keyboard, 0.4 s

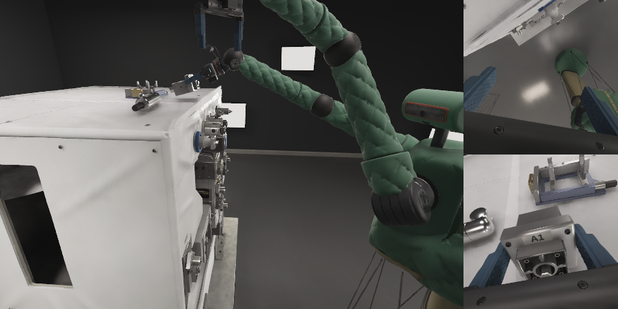R -180 56 1057, -90 43 6, 6 0 100, 78. L -30 -55 676, 0 100 0, 75 0 66, 110. Camera 1827, 1 35 94, 100 -2 0

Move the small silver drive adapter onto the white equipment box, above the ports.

R> a19 w8 x9 L> s1
